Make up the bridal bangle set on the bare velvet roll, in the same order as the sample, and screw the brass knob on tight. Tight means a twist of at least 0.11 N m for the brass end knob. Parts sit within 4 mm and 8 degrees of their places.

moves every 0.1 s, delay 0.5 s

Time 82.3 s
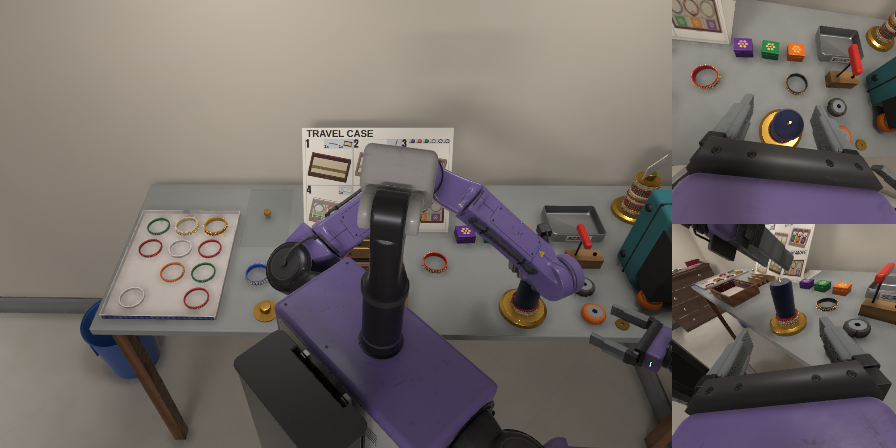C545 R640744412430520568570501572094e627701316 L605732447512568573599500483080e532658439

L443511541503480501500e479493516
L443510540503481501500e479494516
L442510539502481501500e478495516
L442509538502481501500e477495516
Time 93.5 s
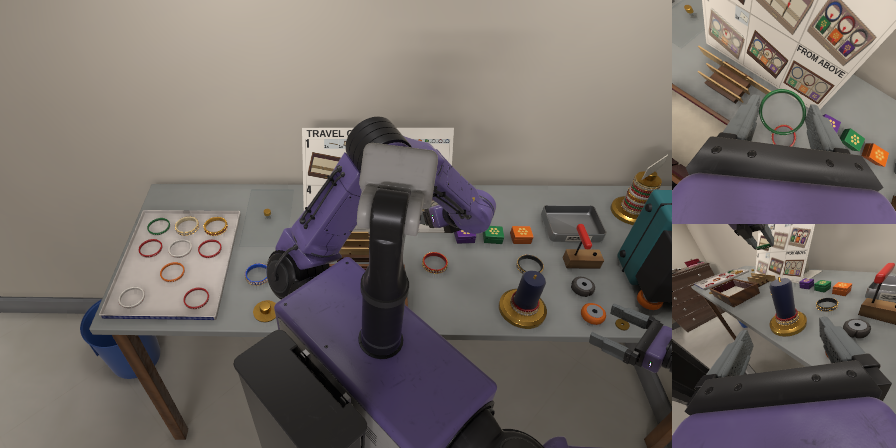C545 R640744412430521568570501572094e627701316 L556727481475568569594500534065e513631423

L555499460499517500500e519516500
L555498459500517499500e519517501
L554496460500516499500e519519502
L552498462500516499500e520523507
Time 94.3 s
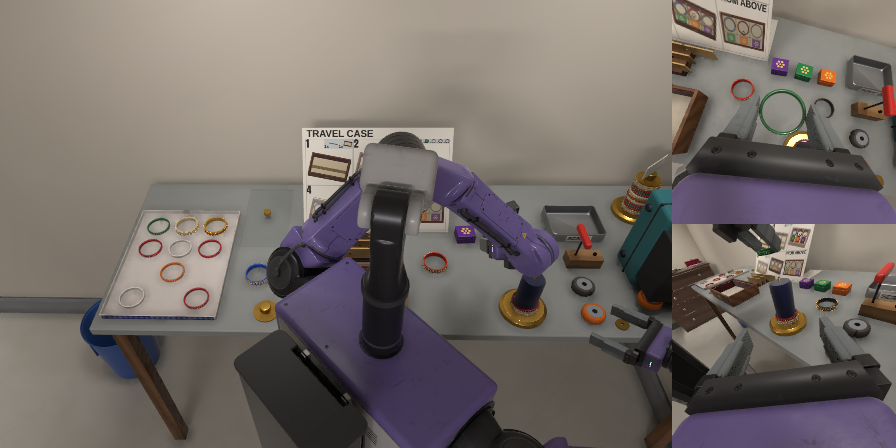C545 R640744412430521568570501571094e627701316 L593727454503568573600500496065e525640425

L506524496e510519509
L502518499e506514509
hold
hold
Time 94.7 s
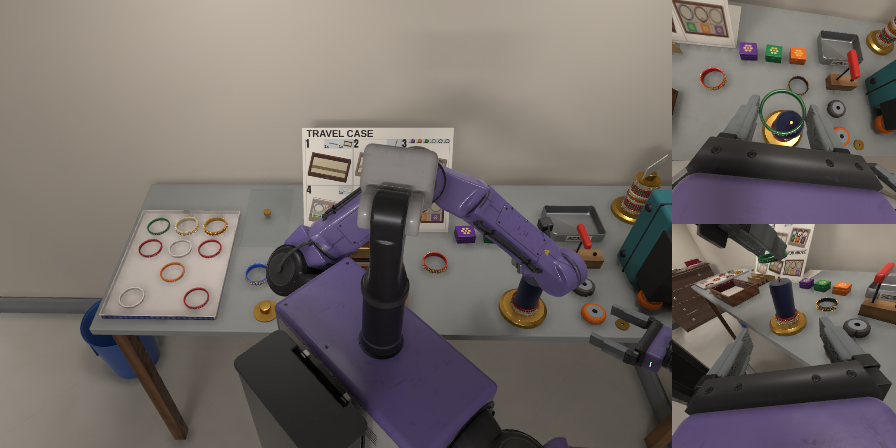C545 R640744412430521568570501571094e627701316 L608730443514568572598501481065e532649427

hold
hold
hold
L500500501
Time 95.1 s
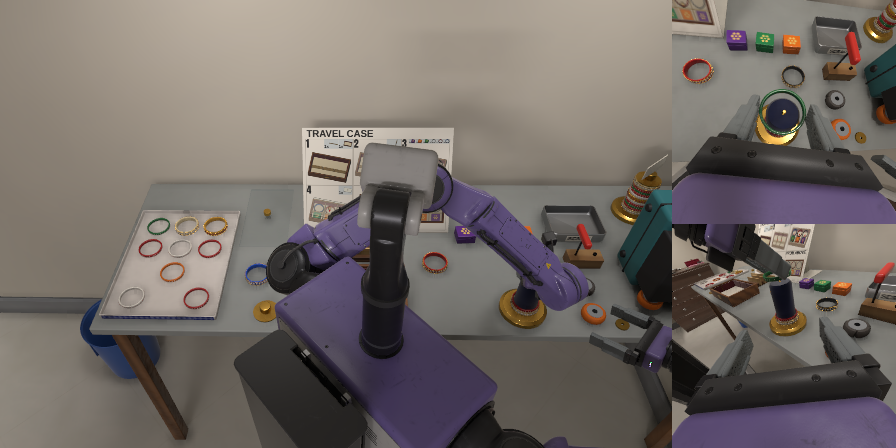C545 R640744412430521568570501572094e627701316 L609737442515568572598500479065e535655430

L500500501501500500500
L501500500502500500500
L500500500503500499500e502503499
L500501500503500499500e502505501
L500502500503500499500e502507504
L501504500e503508504
L501507500502500500500e504508503
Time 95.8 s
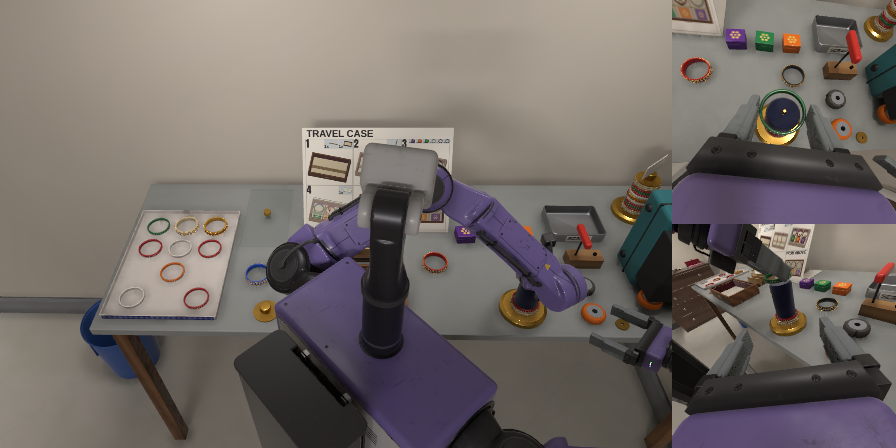C545 R640744412430521568570501572094e627701316 L609737443516568572598500479065e535655429

L501508500
L500510499
L501509500
L501508500
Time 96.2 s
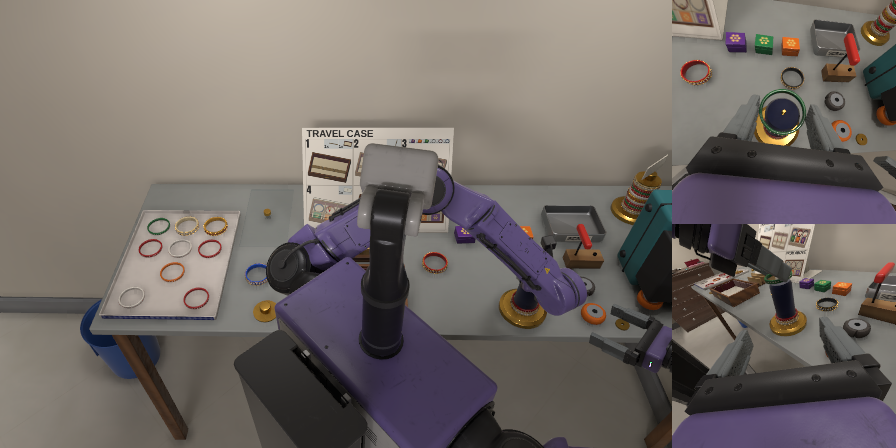C545 R640744412430521568570501572094e627701316 L609738443516565574598500479065e536657430

L500508500e501508506
L499506500e501509509
L499505500e500509510
hold
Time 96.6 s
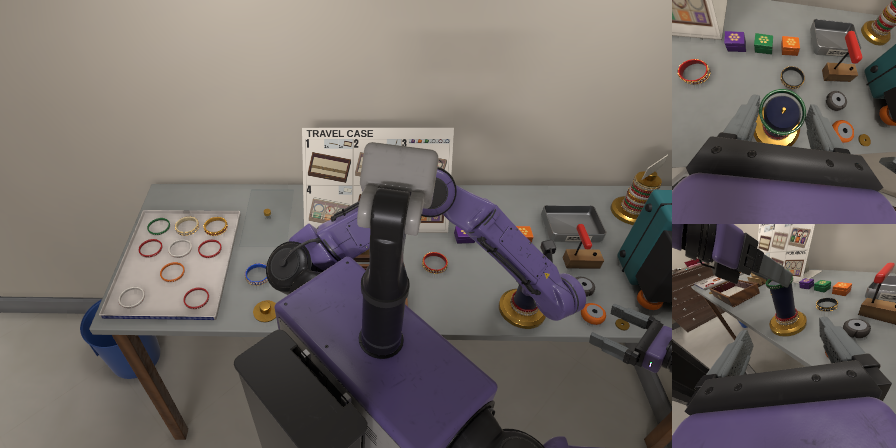C545 R640744412430521568570501572094e627701316 L610740443516564575598500479065e537659430

hold
hold
L499501500
L499502500
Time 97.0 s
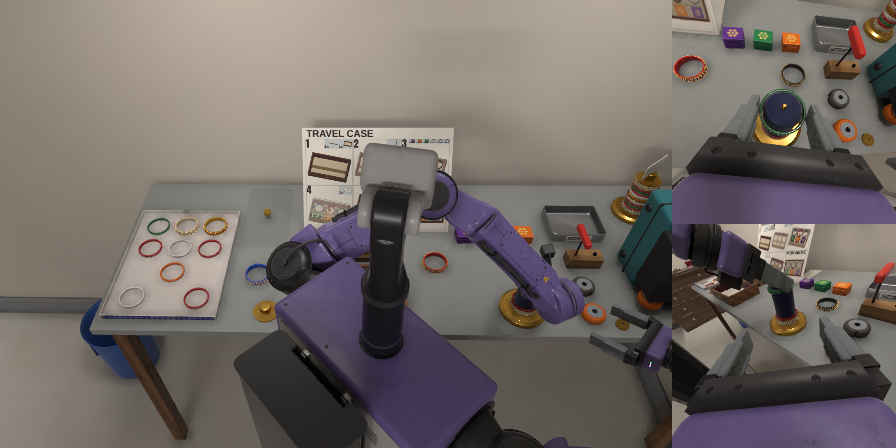C545 R640744412430521568570501572094e627701316 L610743443516564575598500479065e538662432

L499504500
L500506499
L500510499
L499513499
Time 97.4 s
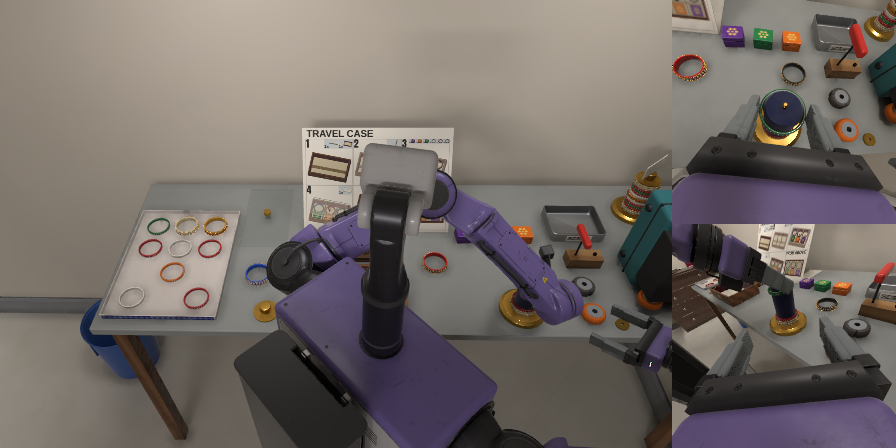C545 R640744412430521568570501572094e627701316 L610743442516564575598500479065e538663433

L499514500
L499514500
L500515500e502511504
L500515500e502514507
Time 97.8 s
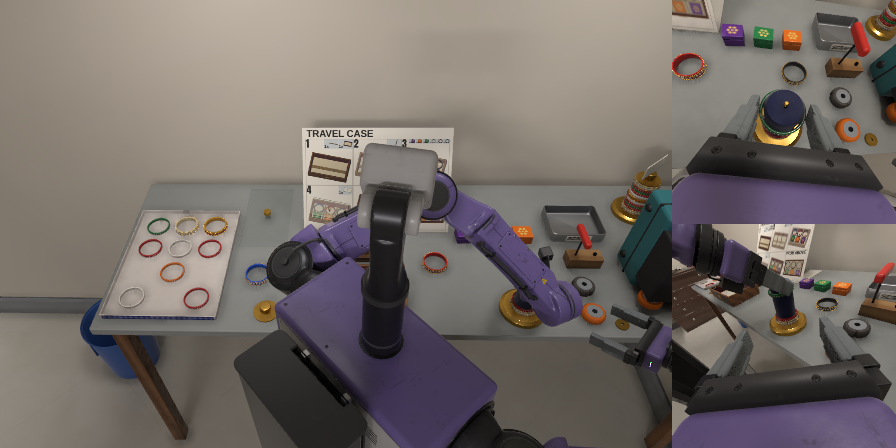C545 R640744412430521568570501572094e627701316 L610745442516564575598500479065e538663433

L499516500e503517508
L499516500e502515507
L499515500e502513504
L500514499
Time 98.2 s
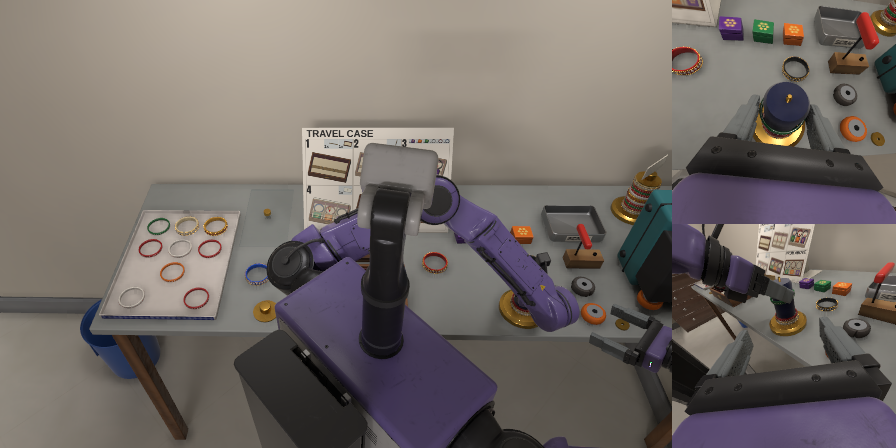C545 R640744412430521568570501572094e627701316 L610750442516564575598500479065e540667432

L500513499
L500511499
L499508499
L499506499
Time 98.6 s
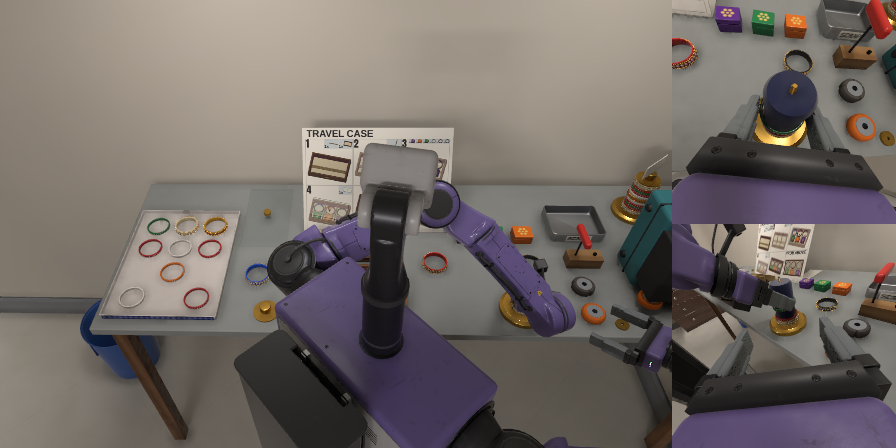C545 R640744412430521568570501571094e627701316 L610756443516564575598500479065e541672434

hold
hold
hold
hold
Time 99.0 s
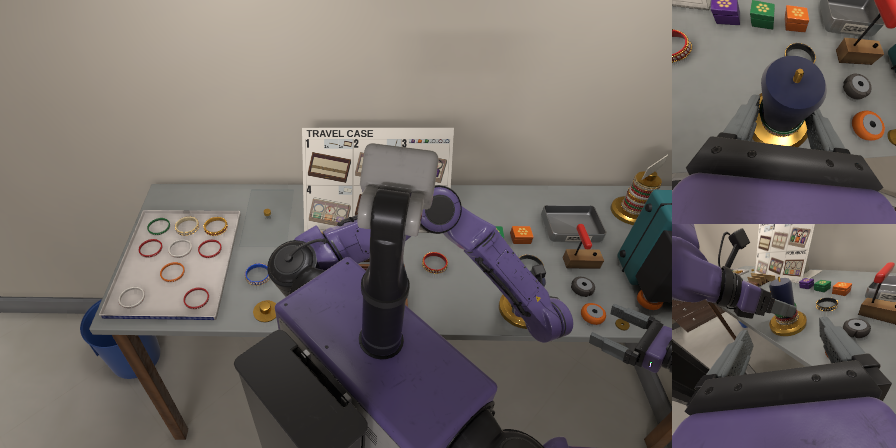C545 R640744412430521568570501572094e627701316 L610760442516564575598500479065e542675434

L500500500499500500515
hold
hold
hold
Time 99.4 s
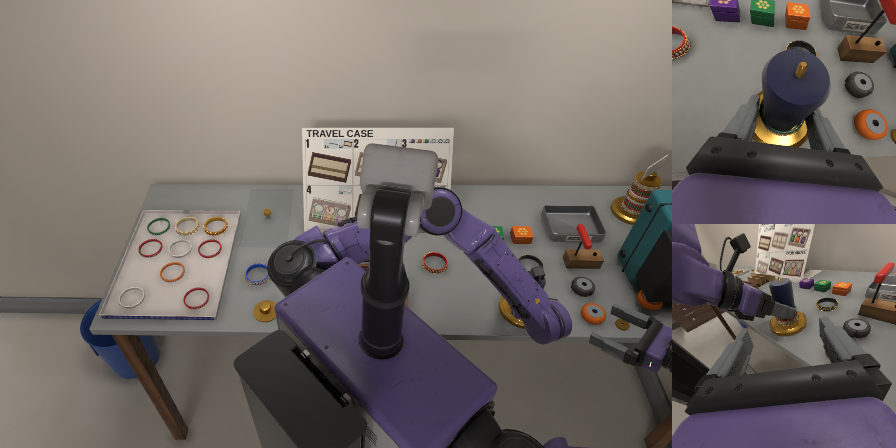C545 R640744412430521568570501572094e627701316 L610760442516564575598500479065e542675433

hold
hold
L499495500
L499489500
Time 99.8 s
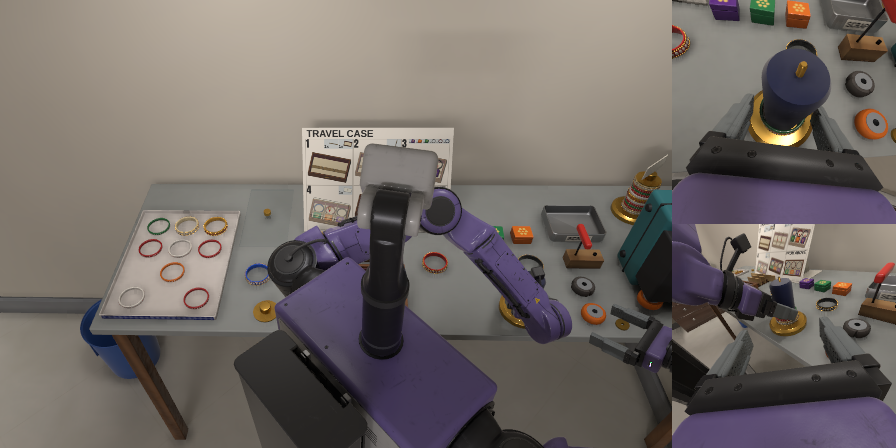C545 R640744412430521568570501572094e627701316 L610761442516564575598500479080e542675434

L499478501
L500467502e493481505
L500454502e489473506
L498444502e485468507
L492438505500498500500e481464507
L484440510500495500500e477463509
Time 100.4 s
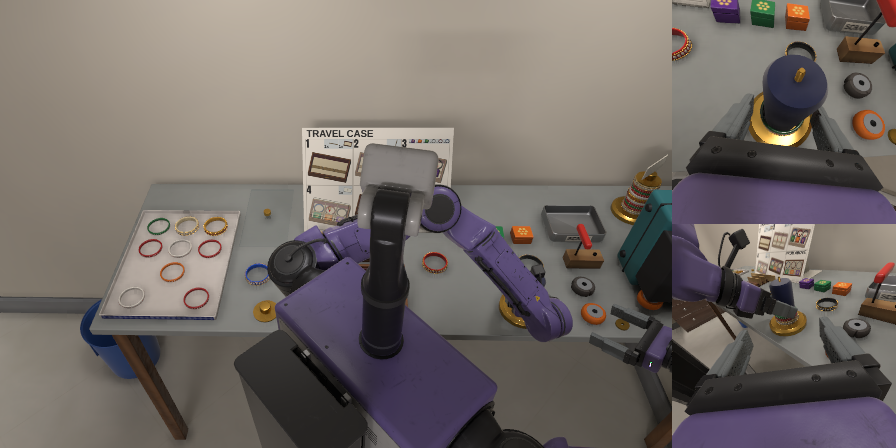C545 R640744412430520568570501572094e627701316 L609758442516565575598500479080e541674434

L470459521499491500500e475468514
L457481530499486500500e475475518
L447500537498483500500e475481521
L443508539498482500500e475485522
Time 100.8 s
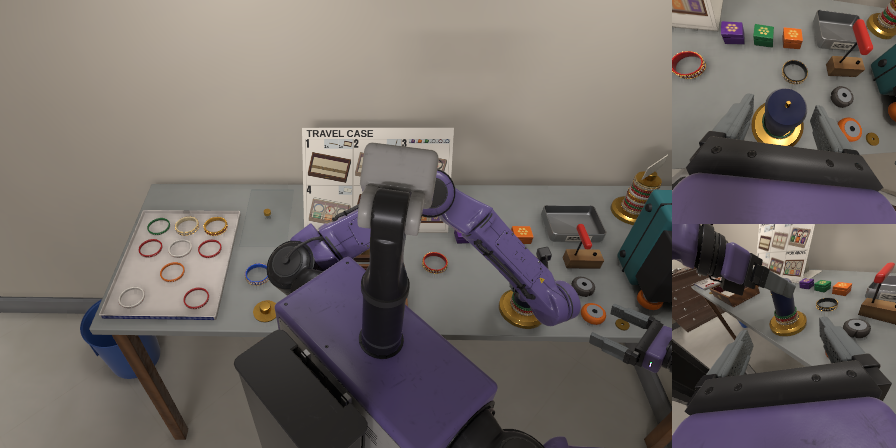C545 R640744412430520568570501572094e627701316 L609743443517565575598500479080e538666436

L442510539498481500500e474487522
L441510538498481501500e473489521
L442510537498481501500e472491521
L441512537498481501500e472493521
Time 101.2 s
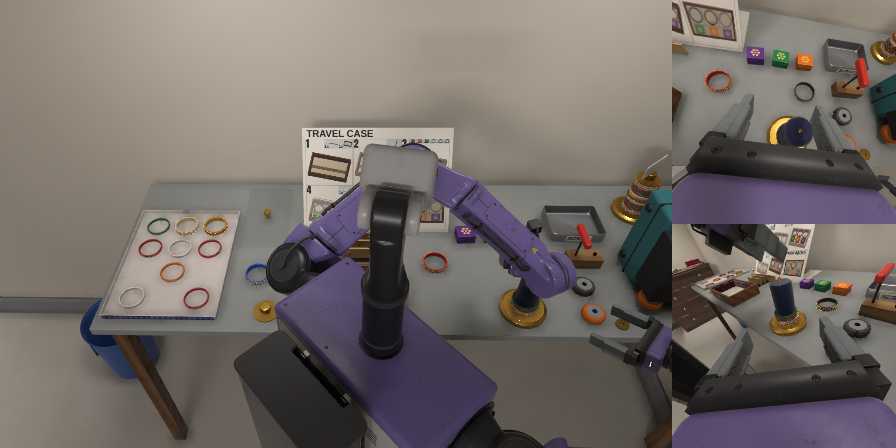C545 R640744412430520568570501572094e627701316 L596730451507566575600499492080e527653442

L441513537498481500500e471495522
L441512537498481500500e469496522
L441510536498481500500e466497521
L440508535498481500500e464497520
